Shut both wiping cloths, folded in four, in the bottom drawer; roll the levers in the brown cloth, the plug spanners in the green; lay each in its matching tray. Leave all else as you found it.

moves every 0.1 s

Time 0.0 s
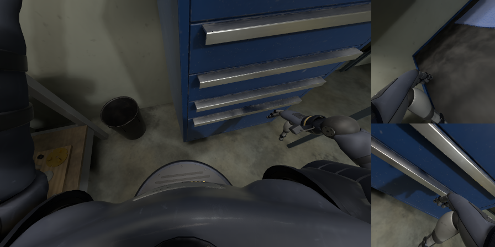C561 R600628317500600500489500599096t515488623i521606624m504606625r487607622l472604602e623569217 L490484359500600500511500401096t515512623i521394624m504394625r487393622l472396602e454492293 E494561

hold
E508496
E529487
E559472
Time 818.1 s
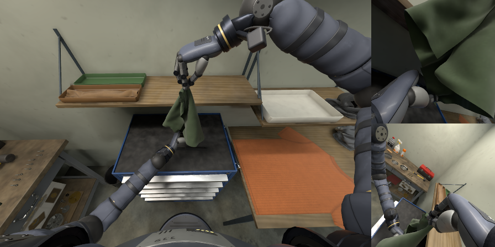C548 R494548333479597506403478505000t513542624i522547625m503552626r487547621l473549609e596533302 L505629346596515522517531406000t512458625i520450626m505449626r487453622l473451609e415628250 E500549

hold
hold
R503500500500502500500 L495498498500500503500
R507500500500503501500 L490495497500500505500
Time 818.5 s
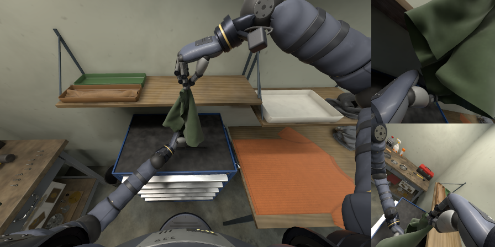C548 R495548334478597507403478507000t513542624i522547625m503552626r487547621l473549609e597533301 L504628346596518522516532406000t512458625i520450626m505449626r487453622l473451609e414628250 E500549

R511501500500505502500 L486492495501500507500
R513502499499506502500 L484490494501500509500
R515503500499507502500 L482486494502500511500
R516505501499508502500 L480484494502500512500
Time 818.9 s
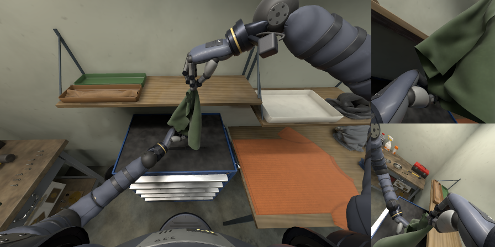C548 R501549334476597508405475516000t513542624i522547625m503552626r487547621l473549609e603534297 L496624343592531523511536407000t512458625i520450626m505449626r487453622l473451609e400621254 E500549

R517507501499508502500 L479483495502500513500e456466520
R516507501499508502500 L480482496502500513500e459462523
R516507501499508502500 L481481496502499513500
R515507501499508502500e515503485 L483481496501499513500
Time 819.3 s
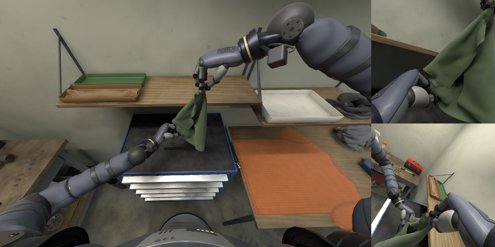C548 R508552334474596509408472528000t513542624i522547625m503552626r487547621l473549609e610537291 L487617342584547525505540408000t512458625i520450626m505449626r487453622l473451609e383606262 E500549

R515508501500508502500e515502484 L483480497501500513500
R514509501500508503500 L483479498502500512500
R514510501500508503500 L483478498502500512500
R515512501501508502500 L485477499501500513500
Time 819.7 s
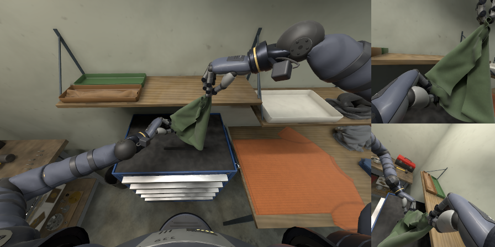C548 R514557335472595513413469539000t513542624i522547625m503552626r487547621l473549609e615539285 L480608341574561527498542409000t512458625i520450626m505449626r487453622l473451609e373590268 E500549

R515514501502507502500 L486475499501500513500
R515516501502507503500 L488474498502500513500
R515518501502508503500 L490474499502500513500
R514519501502508503500 L492474499502500513500
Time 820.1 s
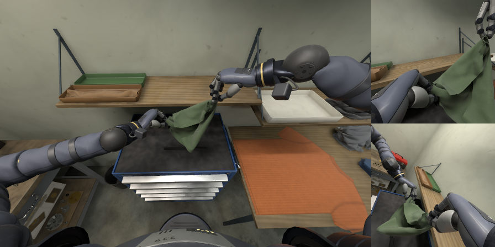C548 R520564336470593519420464548000t513542624i522547625m503552626r487547621l473549609e621543277 L474598341561574529490544410000t512458625i520450626m505449626r487453622l473451609e368576273 E500549

R512520502501508503500 L493473499501500513500e496471511
R509520503501508503500 L493472500501500513500e498473511
R506522503502508502500 L493471500502500513500e501475511
R504522502502508502500 L494470499502500512500e501476510
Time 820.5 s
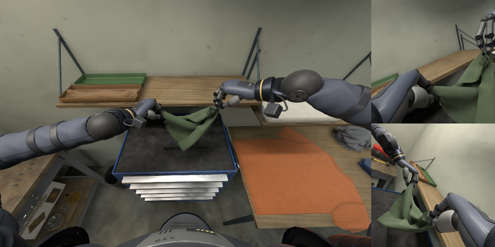C548 R523572337468592524426460555000t513542624i522547625m503552626r487547621l473549609e624546271 L471587340548582531483543411000t512458625i520450626m505449626r487453622l473451609e367565277 E500549

R502523502502507503500 L496468499502499512500
R501524502503507503500 L498466499502499513500
R500525501503506503500 L499466500501500513500
R500525501503506503500 L500465501501500512500
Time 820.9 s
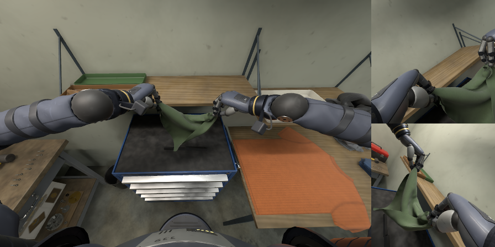C548 R524582338467589531434455560000t513542624i522547625m503551626r487547621l473549609e625551269 L469574340531589534476542412000t512458625i520450626m505449626r487453622l473451609e370555283 E500549

R499525502503506503500 L501465501501500510500
R498524501503506502500 L501464500501500509500e510473513
R498521501503505502500 L501466499501499508500
R498519500503504502500e498513500 L501469499501499507500
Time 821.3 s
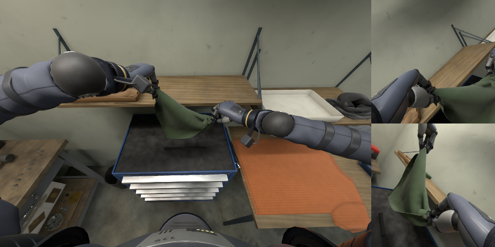C548 R523593339466586538442450564000t513542624i522547625m503551626r487547621l473549609e625559269 L469557340517592535471539413000t512458625i520450626m505449626r487453622l473451609e374544289 E500549

R498515500502503502500 L501475499501500505500
R498511500501503501500 L501481499501500504500
R499506501 L500490499
L500496500
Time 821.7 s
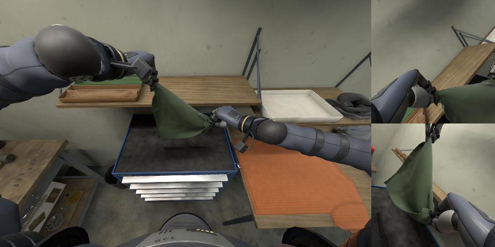C548 R522597339467585540445448565000t513542624i522547625m503552626r487547621l473549609e624563269 L469551340513592536469538413000t512458625i520450626m505449626r487453622l473451609e377538291 E500549

hold
hold
hold
hold
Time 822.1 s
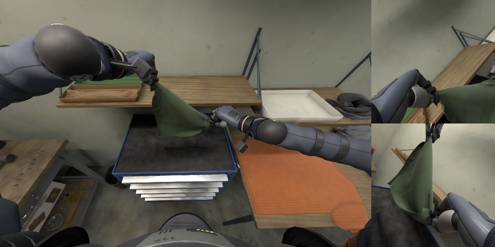C548 R522597339467585540445448565000t513542624i522547625m503552626r487547621l473549609e624563269 L469550340513592536469539413000t512458625i520450626m505449626r487453622l473451609e377538292 E500549

hold
hold
hold
hold
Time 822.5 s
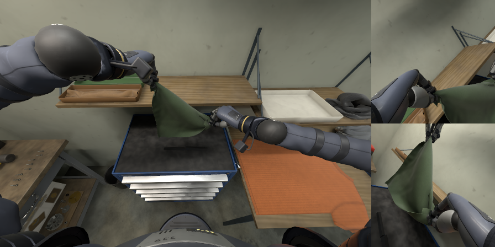C548 R522597339467585540445448565000t513542624i522547625m503552626r487547621l473549609e624563269 L469551340513592536469539413000t512458625i520450626m505449626r487453622l473451609e377538292 E500549

hold
hold
hold
hold
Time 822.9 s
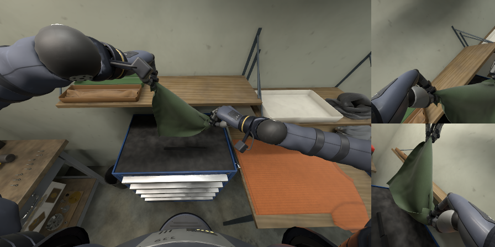C548 R522597339467585540445448565000t513542624i522547625m503552626r487547621l473549609e624563269 L469551340513592536469539413000t512458625i520450626m505449626r487453622l473451609e377538292 E500549

hold
hold
hold
hold
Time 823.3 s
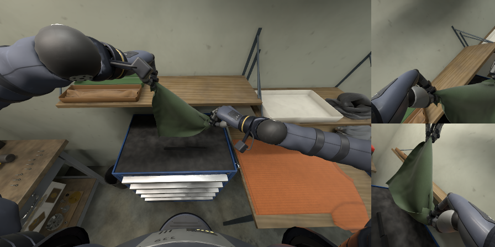C548 R523597339467585540445448565000t513542624i522547625m503552626r487547621l473549609e624563269 L469551340513592536469539413000t512458625i520450626m505449626r487453622l473451609e377538292 E500549

hold
hold
hold
Rt503507497i499498499m501498498r500503501l499504501
Rt502494500i501510502m500509500r500512501l498511502
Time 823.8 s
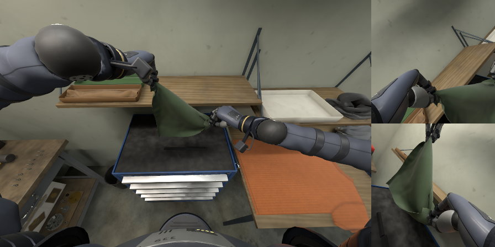C548 R522597339467585540445448565000t513542624i522548625m503552626r487548621l473550609e624563269 L469551340513592536469539413000t512458625i520450626m505449626r487453622l473451609e377538292 E500549

Rt502482500i501523502m500518499r499523502l499522501
Rt502480501i500522501m500516500r500522500l499520500
Rt501485500i499516499m501513499l501513499
Ri499508498m501506500l501507499
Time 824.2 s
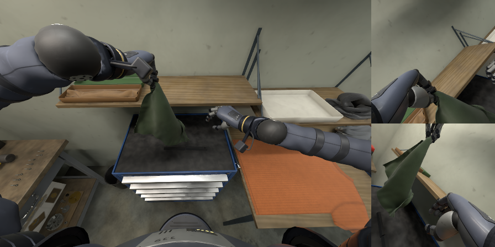C548 R523597339467586540445448565031t515523625i522569626m504570625r487572622l471572610e624563269 L469550340513592536469539413000t512458625i520450626m505449626r487453622l473451609e377538292 E500549

Rm500503500
hold
hold
hold
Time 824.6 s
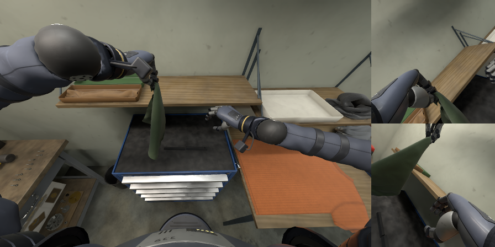C548 R523597339467585540445448565036t515521624i521573625m504572625r487573622l472575609e624563269 L469550340513592536469539413000t512458625i520450626m505449626r487453622l473451609e377538292 E500549

hold
hold
hold
R502501499500501502500
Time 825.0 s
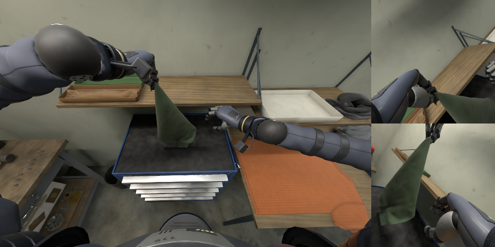C548 R523597339467585540445448565036t515521624i521573625m504572625r487573622l472575609e624563269 L469550340513592536469539413000t512458625i520450626m505449626r487453622l473451609e377538292 E500549

R504502498500501503500
R506503498500502504500
R506503498499502504500
R506503498499503505500
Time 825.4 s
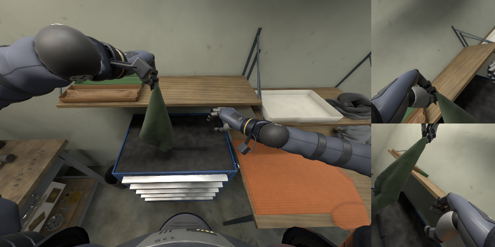C548 R524598339464584540449446566036t515521624i521573625m504572625r487573622l472575609e626564265 L469550340513592536469539413000t512458625i520450626m505449626r487453622l473451609e377538292 E500549

R506503499499503506500
R503505499499503507500
R501505499499503507500
R500505498499503506500
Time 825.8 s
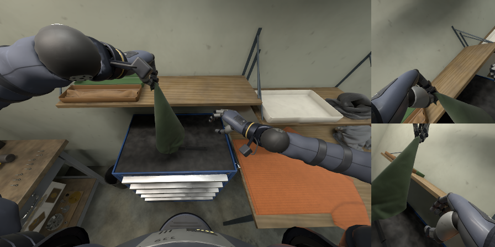C548 R526600338457581541458442570036t515521624i521573625m504572625r487573622l472575609e626567262 L469550340513592536469538413000t512458625i520450626m505449626r487453622l473451609e377538292 E500549

R501505498499504506500
R500506498499504506500
R499506499499503506500
R498506499500503506500
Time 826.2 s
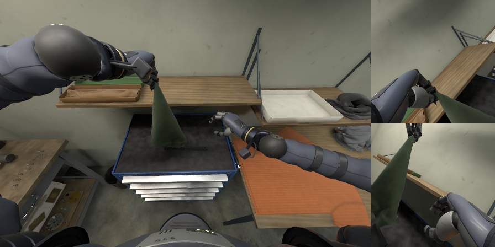C548 R526602337452577542467440573036t515521624i521573625m504572625r487573622l472575609e626571259 L469550340513592536469538413000t512458625i520450626m505449626r487453622l473451609e377538292 E500549

R498506499500504507500
R498506499499504507500
R498507499499503506500
R497506499499503506500
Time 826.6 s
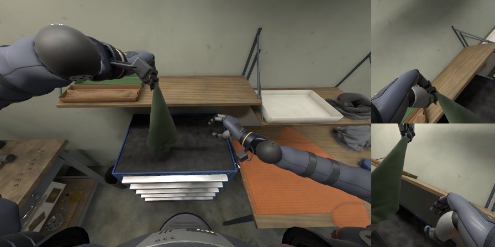C548 R525605337447573544476438575036t515521624i521573625m504572625r487573622l472575609e625577257 L469550340513592536469538413000t512458625i520450626m505449626r487453622l473451609e377538292 E500549

R497506498499503506500
R498507498499504506500
R497507499499504506500
R497506499500503506500
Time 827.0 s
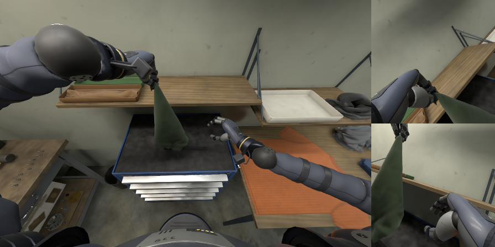C548 R523607337443568546486437577036t515521624i521573625m504572625r487573622l472575609e623583255 L469550340513592536469538413000t512458625i520450626m505449626r487453622l473451609e377538292 E500549

R497506499500503506500e495513495
R497507499499503506500e495512496
R497506499499503506500
R497506498499504507500
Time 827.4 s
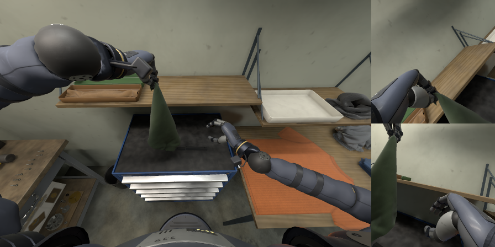C548 R522610336439563548495437578036t515521624i521573625m504572625r487573622l472575609e621589252 L469550340513592536469538413000t512458625i520450626m505449626r487453622l473451609e377538292 E500549

R497507498499504507500
R496507498499503506500
R496507499499503506500
R496507499499503506500
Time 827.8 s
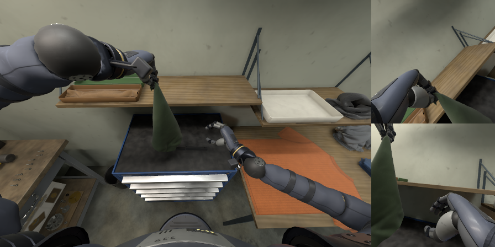C548 R520613336436558550506438579036t515521624i521573625m504572625r487573622l472575609e617596249 L469550340513592536469539413000t512458625i520450626m505449626r487453622l473451609e377538292 E500549

R497506499499504506500
R497506499500504506500
R497506498500503506500
R496506498499503506500
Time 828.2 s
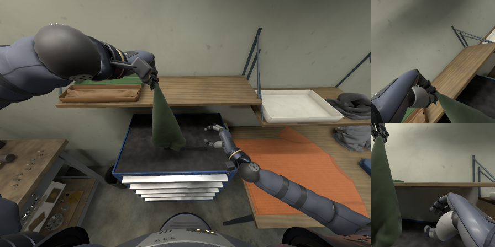C548 R519615335433552553515440578036t515521624i521573625m504572625r487573622l472575609e613603245 L469550340513592536469538413000t512458625i520450626m505449626r487453622l473451609e377538292 E500549

R495506499499504507500
R495506500499504507500e489513493
R495506499499503506500e490511494
R495505499499503506500
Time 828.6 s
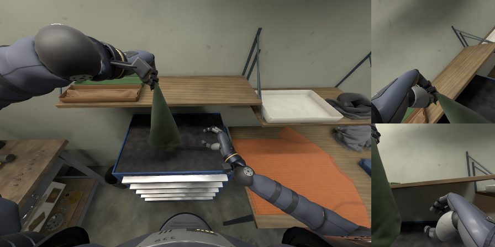C548 R517618335431546556525443578036t515521624i521573625m504572625r487573622l472575609e608608241 L469550340513592536469539413000t512458625i520450626m505449626r487453622l473451609e377538292 E500549

R496506499499503506500
R495506499499503506500
R494505499500503506500
R494505499500504506500
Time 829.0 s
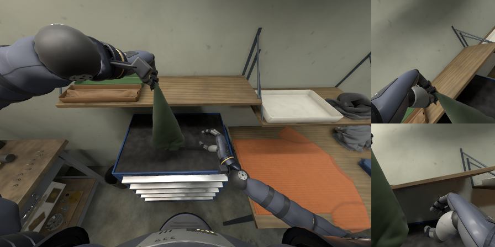C548 R514620335430541558534447578036t515521624i521573625m504572625r487573622l472575609e602614238 L469550340513592536469538413000t512458625i520450626m505449626r487453622l473451609e377538292 E500549

R494506499499504506500
R494506499499503507500
R495505499499503507500
R495506499499503506500
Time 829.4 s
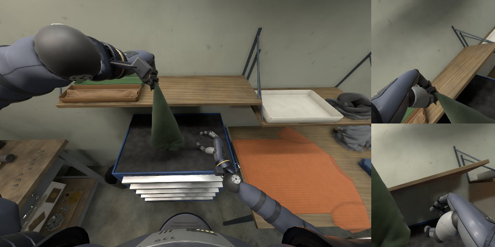C548 R512622335429534562543451576036t515521624i521573625m504572625r487573622l472575609e595619233 L469550340513592536469538413000t512458625i520450626m505449626r487453622l473451609e377538292 E500549

R494506499499503506500
R494506499499504506500
R494505499499504506500
R494504499499503506500
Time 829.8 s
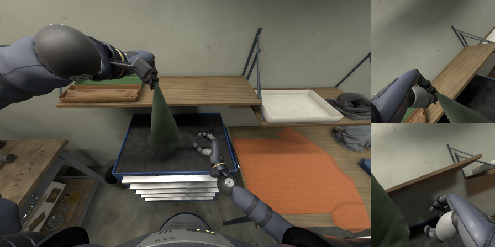C548 R509624334430529565551457574036t515521624i521573625m504572625r487573622l472575609e588623230 L469550340513592536469538413000t512458625i520450626m505449626r487453622l473451609e377538292 E500549

R495505500499502505500
R496504500500502504500
R497503499500502503500 L500500500
hold
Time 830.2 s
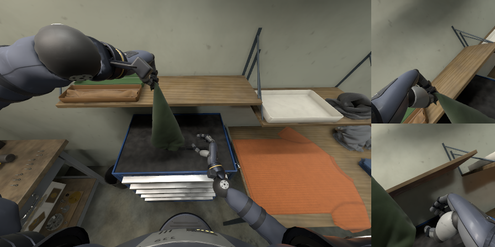C548 R508626334430525567556460573036t515521624i521573625m504572625r487573622l472575609e584625228 L469550340513592536469539413000t512458625i520450626m505449626r487453622l473451609e377538291 E500549

R499500500
hold
hold
hold
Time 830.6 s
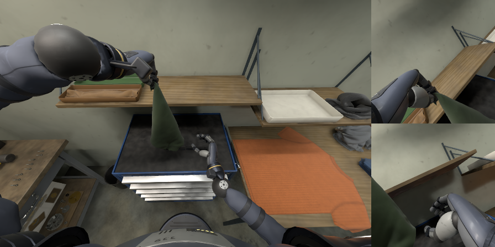C548 R507626334430525567556461573036t515521624i521573625m504572625r487573622l472575609e584625229 L469550340513592536469539413000t512458625i520450626m505449626r487453622l473451609e377538291 E500549

hold
hold
hold
hold
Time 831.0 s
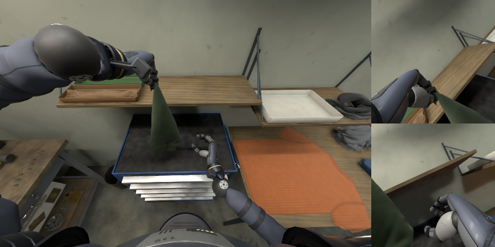C548 R507626334430525567556461573036t515521624i521573625m504572625r487573622l472575609e584625229 L469550340513592536469539413000t512458625i520450626m505449626r487453622l473451609e377538291 E500549

hold
hold
hold
hold
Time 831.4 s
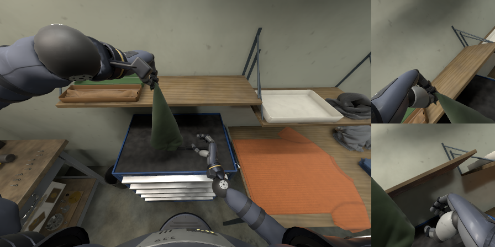C548 R507626334430525567556461573036t515521624i521573625m504572625r487573622l472575609e584625229 L469550340513592536469539413000t512458625i520450626m505449626r487453622l473451609e377538291 E500549

hold
hold
hold
hold
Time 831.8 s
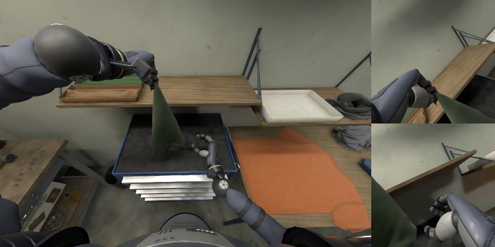C548 R507626334430525567556461573036t515521624i521573625m504572625r487573622l472575609e584625229 L469550340513592536469539413000t512458625i520450626m505449626r487453622l473451609e377538291 E500549

hold
hold
hold
hold
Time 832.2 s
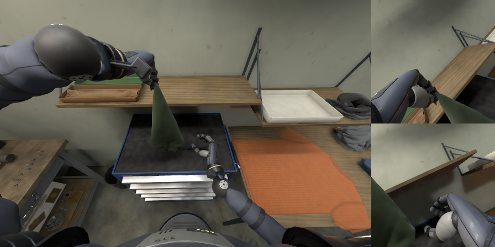C548 R507626334430525567556461573036t515521624i521573625m504572625r487573622l472575609e584625229 L469550340513592536469539413000t512458625i520450626m505449626r487453622l473451609e377538291 E500549

hold
hold
hold
hold
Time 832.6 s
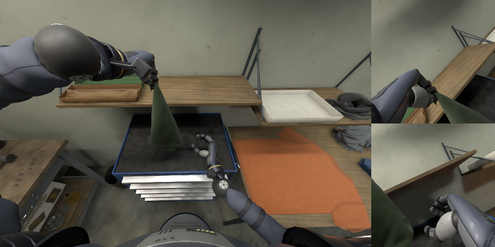C548 R507626334430525567556461573036t515521624i521573625m504572625r487573622l472575609e584625229 L469550340513592536469539413000t512458625i520450626m505449626r487453622l473451609e377538291 E500549

hold
L500500499500503501500
L500500499501506503500
L500500499502509504500
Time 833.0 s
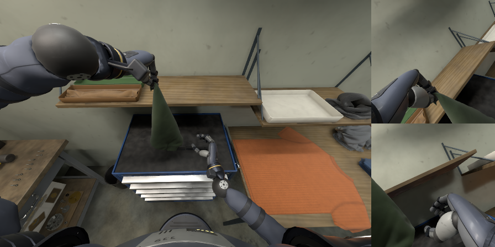C548 R507626334430525567556461573036t515521624i521573625m504572625r487573622l472575609e584625229 L469551340513592536464538415000t512458625i520450626m505449626r487453622l473451609e376539291 E500549

L500500498502512504500
L499501498502514505500
L499500498502515506500
L500500498502516506500
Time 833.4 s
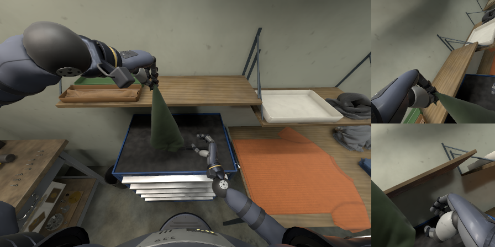C548 R507626334430525567556461573036t515521624i521573625m504572625r487573622l472575609e584625229 L469551339513592537443537427000t512458625i520450625m505448626r487453622l473451609e374540288 E500549

L501500498502516506500
L500501498502516506500
L500501499502516506500
L500500499502516506500
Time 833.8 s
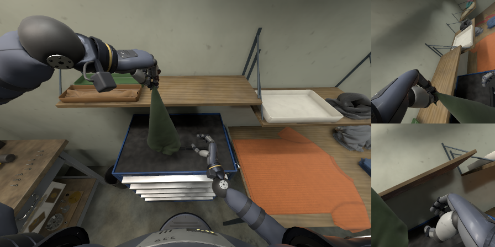C548 R507626334430525567556461573036t515521624i521573625m504572625r487573622l472575609e584625229 L469551338513592536424533444000t512458625i520450625m505448626r487453622l473451609e372542286 E500549

L499500499502516506500
L500500499502516506500e498499498
L500500499502516506500
L500499498502515506500
